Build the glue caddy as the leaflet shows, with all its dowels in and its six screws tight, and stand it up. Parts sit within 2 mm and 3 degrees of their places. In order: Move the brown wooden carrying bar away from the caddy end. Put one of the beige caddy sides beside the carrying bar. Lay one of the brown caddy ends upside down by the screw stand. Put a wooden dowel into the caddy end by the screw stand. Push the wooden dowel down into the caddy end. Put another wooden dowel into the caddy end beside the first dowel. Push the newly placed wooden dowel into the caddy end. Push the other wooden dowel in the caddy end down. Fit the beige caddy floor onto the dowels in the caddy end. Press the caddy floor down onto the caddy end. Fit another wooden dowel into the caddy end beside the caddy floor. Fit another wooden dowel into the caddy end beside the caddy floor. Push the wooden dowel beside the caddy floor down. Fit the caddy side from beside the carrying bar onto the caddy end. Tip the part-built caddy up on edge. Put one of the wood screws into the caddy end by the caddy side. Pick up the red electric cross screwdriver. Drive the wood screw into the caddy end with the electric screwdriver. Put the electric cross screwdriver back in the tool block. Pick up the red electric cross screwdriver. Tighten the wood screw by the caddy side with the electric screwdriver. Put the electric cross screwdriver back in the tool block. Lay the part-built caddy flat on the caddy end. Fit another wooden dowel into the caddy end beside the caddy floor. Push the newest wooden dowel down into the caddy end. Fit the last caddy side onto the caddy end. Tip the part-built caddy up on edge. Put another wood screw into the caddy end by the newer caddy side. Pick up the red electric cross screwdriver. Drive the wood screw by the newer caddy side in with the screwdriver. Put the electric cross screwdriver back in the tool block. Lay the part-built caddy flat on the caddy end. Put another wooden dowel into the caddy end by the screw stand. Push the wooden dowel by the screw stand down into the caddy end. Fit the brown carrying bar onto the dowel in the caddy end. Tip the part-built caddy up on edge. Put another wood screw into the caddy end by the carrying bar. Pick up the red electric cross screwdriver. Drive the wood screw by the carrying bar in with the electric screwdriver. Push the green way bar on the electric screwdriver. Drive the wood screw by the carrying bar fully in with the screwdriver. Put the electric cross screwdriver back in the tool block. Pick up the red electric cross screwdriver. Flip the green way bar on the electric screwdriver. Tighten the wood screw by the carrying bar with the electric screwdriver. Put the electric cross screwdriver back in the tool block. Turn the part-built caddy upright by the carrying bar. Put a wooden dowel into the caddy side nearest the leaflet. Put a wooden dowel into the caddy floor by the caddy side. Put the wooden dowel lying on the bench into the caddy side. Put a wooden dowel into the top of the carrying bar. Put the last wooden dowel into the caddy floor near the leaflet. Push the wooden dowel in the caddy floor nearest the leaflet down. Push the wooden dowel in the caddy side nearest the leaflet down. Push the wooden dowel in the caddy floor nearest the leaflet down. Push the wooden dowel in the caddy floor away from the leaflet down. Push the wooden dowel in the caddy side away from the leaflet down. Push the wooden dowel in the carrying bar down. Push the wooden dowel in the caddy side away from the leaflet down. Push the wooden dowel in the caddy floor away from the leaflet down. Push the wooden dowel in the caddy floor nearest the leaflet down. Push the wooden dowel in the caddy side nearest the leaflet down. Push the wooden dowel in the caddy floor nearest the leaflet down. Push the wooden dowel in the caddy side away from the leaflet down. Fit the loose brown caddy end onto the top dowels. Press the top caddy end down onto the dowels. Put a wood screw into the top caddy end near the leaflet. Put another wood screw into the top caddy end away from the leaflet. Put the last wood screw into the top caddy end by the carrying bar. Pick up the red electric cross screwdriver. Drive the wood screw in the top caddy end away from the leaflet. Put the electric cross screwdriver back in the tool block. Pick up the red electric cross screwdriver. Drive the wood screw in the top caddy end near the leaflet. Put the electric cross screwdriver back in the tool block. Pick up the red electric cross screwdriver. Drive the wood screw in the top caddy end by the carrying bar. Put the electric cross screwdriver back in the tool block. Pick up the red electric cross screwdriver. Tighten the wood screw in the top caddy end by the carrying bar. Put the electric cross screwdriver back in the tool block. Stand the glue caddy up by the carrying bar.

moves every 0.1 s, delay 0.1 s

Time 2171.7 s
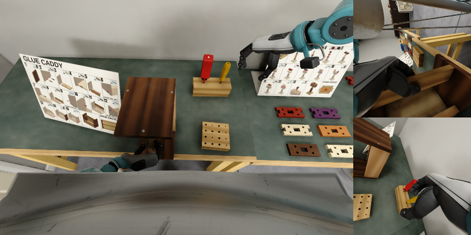C562 R561592339500600500431500573053t515513624i521581625m504581625e627543271 L478635292504562579400500505014t515469624i521440625m504439625e424597192 E500562

Lt506457476i498529485m501516492
Lt506457475i498530484
Lm501516492
hold
L500499501
